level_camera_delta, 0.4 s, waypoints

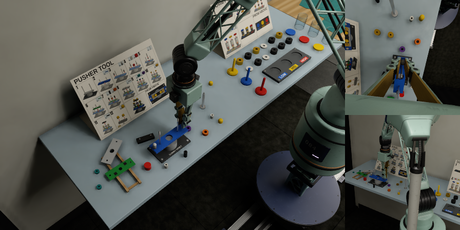R 41 1092 878, 0 100 0, 66 0 -75, 14. Base. Camera 1197, 0 77 64, 100 0 0

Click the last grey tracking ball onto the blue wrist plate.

R500515499500500500486 B500500500
